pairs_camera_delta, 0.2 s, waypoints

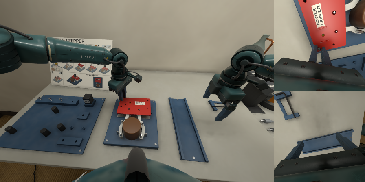R 311 62 442, 0 74 67, -9 66 -74, 110. L -72 29 544, 0 74 67, -54 56 -63, 15. Base. Head 0 42. Camera 1279, 0 -74 -67

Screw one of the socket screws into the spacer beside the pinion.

L: position x=+0 y=-1 z=+0 rotation rx=+0.0 ry=-22.3 rz=-20.1 | base forward=+0 left=+0 turn_left=+0.0 | head pan=-0.2 tilt=+0.0
